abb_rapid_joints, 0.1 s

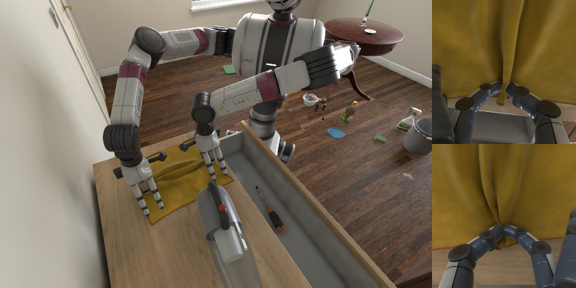R joints 110 27 46 60 -57 -69 -30, 661 -303 200, 0 0 -100, 65 76 0, 0, tips 0 -10 145, 23 93 138, 0 6 147, -23 93 138. L joints 111 -15 60 71 -59 -66 123, 480 -150 199, 0 0 -100, -65 -76 0, 0, tips 0 10 144, 23 -89 140, 0 -7 146, -23 -89 140. Torso joints 242. Camera 962 45 826, -65 -21 -73, -31 95 0
T_ROB_R: MoveAbsJ [109.8,27.5,45.9,59.5,-56.7,-69.2,-29.8], vmax, fine, tool0;
T_ROB_R: g_MoveTo 0.0;
T_ROB_R: Set_thumb [0.0,-10.0,145.1];
T_ROB_R: Set_index [23.0,92.5,137.6];
T_ROB_R: Set_middle [0.0,5.8,147.3];
T_ROB_R: Set_ring [-23.0,92.5,137.6];
T_ROB_L: MoveAbsJ [111.5,-15.1,60.2,70.6,-58.6,-65.9,123.4], vmax, fine, tool0;
T_ROB_L: g_MoveTo 0.0;
T_ROB_L: Set_thumb [0.0,10.2,144.3];
T_ROB_L: Set_index [23.0,-89.3,139.6];
T_ROB_L: Set_middle [0.0,-6.6,146.4];
T_ROB_L: Set_ring [-23.0,-89.3,139.6];
Set_torso [242.1];

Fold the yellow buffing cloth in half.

T_ROB_R: MoveAbsJ [109.5,27.4,45.9,59.2,-56.6,-69.2,-30.0], vmax, fine, tool0;
T_ROB_R: Set_thumb [0.0,18.9,127.8];
T_ROB_R: Set_index [23.0,89.8,139.6];
T_ROB_R: Set_middle [0.0,-34.3,116.5];
T_ROB_R: Set_ring [-23.0,89.8,139.6];
T_ROB_L: MoveAbsJ [111.2,-15.2,60.0,70.4,-58.6,-66.0,123.3], vmax, fine, tool0;
T_ROB_L: Set_thumb [0.0,-16.4,128.9];
T_ROB_L: Set_index [23.0,-84.5,142.5];
T_ROB_L: Set_middle [0.0,33.0,117.8];
T_ROB_L: Set_ring [-23.0,-84.5,142.5];
